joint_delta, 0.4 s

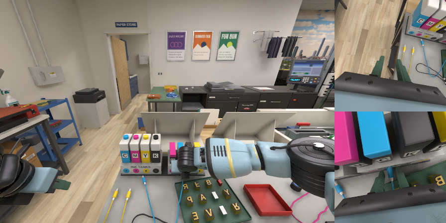R joints 112 18 -112 89 63 -62 82, 598 -73 41, 48 0 -88, 0 -100 0, 31. L joints 118 79 -85 139 -105 83 -119, 413 320 204, 50 0 -87, 0 -100 -1, 33. Torso joints 464. Base. Head 0 22. Camera 170 0 539, 93 0 -38, 0 -100 0

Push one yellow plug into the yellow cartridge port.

R515505509529507479511501 E500499
